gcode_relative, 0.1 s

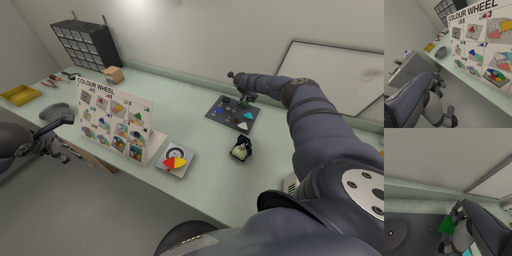R 606 -602 34, 0 0 -100, 5 -100 0, 27, tips 16 18 107, 16 77 108, 6 44 67, -10 41 59, -22 40 54. L 520 259 179, 0 0 -100, -94 -34 0, 30, tips 16 -16 107, 16 -78 107, 6 -43 74, -10 -40 66, -21 -39 60. Head -24 50. Camera 121 -31 602, 59 -26 -77, -41 -91 0

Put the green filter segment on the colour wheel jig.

T1 G91 G1 X-0.4 Y1.3 Z11.1 A0.0 B0.0 C1.5 S12.5
T1 M100 (thumb) 0.5 1.4 -0.1
T1 M100 (index) 0.6 -1.6 -0.9
T1 M100 (middle) 0.0 1.0 -1.9
T1 M100 (ring) 0.1 1.5 -1.7
T2 G91 G1 X0.0 Y0.0 Z0.0 A0.0 B0.0 C0.0 S30.5
